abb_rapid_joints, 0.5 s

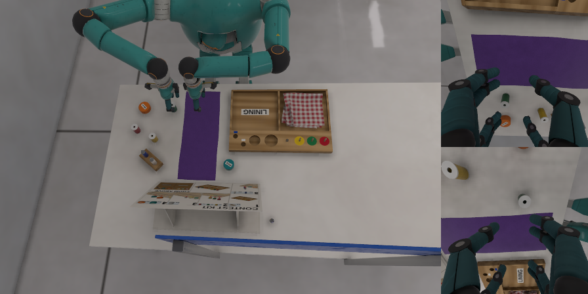R joints 144 73 -106 117 -68 75 66, 453 -172 117, 0 0 -100, -100 0 0, 50, tips 0 -35 145, 12 33 147, -12 33 147. L joints 126 33 -74 92 -79 93 87, 453 -61 118, 0 0 -100, 100 0 0, 49, tips 0 34 145, 12 -33 146, -12 -33 147. Torso joints 366. Base. Camera 1066 159 1216, -35 -10 -93, -5 99 -9
T_ROB_R: MoveAbsJ [143.6,73.1,-106.0,116.6,-67.8,75.3,65.6], vmax, fine, tool0;
T_ROB_R: g_MoveTo 50.4;
T_ROB_R: Set_thumb [0.0,-34.5,145.3];
T_ROB_R: Set_index [11.5,32.8,146.8];
T_ROB_R: Set_middle [-11.5,33.1,146.9];
T_ROB_L: MoveAbsJ [126.3,33.1,-73.8,92.1,-79.3,92.9,87.1], vmax, fine, tool0;
T_ROB_L: g_MoveTo 49.2;
T_ROB_L: Set_thumb [0.0,33.6,145.2];
T_ROB_L: Set_index [11.5,-32.7,146.3];
T_ROB_L: Set_middle [-11.5,-32.7,146.5];
Set_torso [365.9];
Set_base [0.0,0.0,0.0];

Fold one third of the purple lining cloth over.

T_ROB_R: MoveAbsJ [139.2,62.7,-107.4,109.5,-70.1,69.6,67.7], vmax, fine, tool0;
T_ROB_R: g_MoveTo 50.7;
T_ROB_R: Set_thumb [0.0,-33.9,146.1];
T_ROB_R: Set_index [11.5,33.2,146.8];
T_ROB_R: Set_middle [-11.5,33.4,146.9];
T_ROB_L: MoveAbsJ [120.7,38.0,-76.2,93.4,-83.5,89.8,81.7], vmax, fine, tool0;
T_ROB_L: g_MoveTo 49.6;
T_ROB_L: Set_thumb [0.0,33.9,145.2];
T_ROB_L: Set_index [11.5,-33.0,146.4];
T_ROB_L: Set_middle [-11.5,-33.0,146.6];
Set_base [0.0,0.1,0.0];
